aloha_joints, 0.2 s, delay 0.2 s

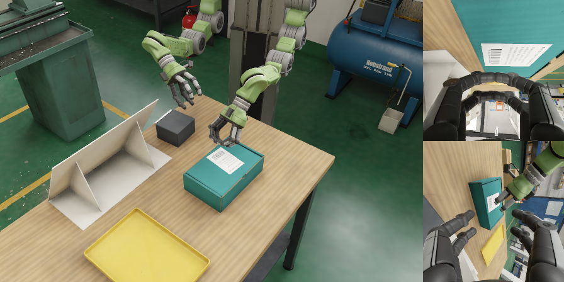R joints 8 -1 69 53 86 -111 -17, 630 -84 219, 42 72 -56, 28 48 83, 65, tips 19 -41 147, 18 40 147, -18 40 147, -18 -41 146. L joints -7 14 49 49 38 -83 -84, 743 57 134, 63 -31 -71, 43 90 -1, 0, tips 18 6 129, 18 -4 130, -18 -5 131, -18 5 130. Torso joints 669. Base. Camera 1652 340 1018, -70 -24 -67, -32 95 0
[-0.125, 0.249, 0.862, 0.856, 0.655, -1.442, -1.467, 0.00, 0.018, 0.006, 0.129, 0.018, -0.004, 0.130, -0.018, -0.005, 0.131, -0.018, 0.005, 0.130, 0.147, -0.026, 1.211, 0.919, 1.507, -1.935, -0.301, 0.52, 0.019, -0.041, 0.147, 0.018, 0.040, 0.147, -0.018, 0.040, 0.147, -0.018, -0.041, 0.146, 0.669, 0.000, 0.000, 0.000]

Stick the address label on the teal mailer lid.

[-0.017, 0.081, 1.113, 0.957, 0.838, -1.794, -1.359, 0.53, 0.018, 0.041, 0.145, 0.018, -0.043, 0.144, -0.018, -0.042, 0.146, -0.018, 0.043, 0.146, 0.147, -0.024, 1.209, 0.917, 1.507, -1.934, -0.302, 0.52, 0.019, -0.042, 0.147, 0.018, 0.041, 0.147, -0.018, 0.041, 0.147, -0.018, -0.041, 0.146, 0.670, 0.000, 0.000, 0.000]
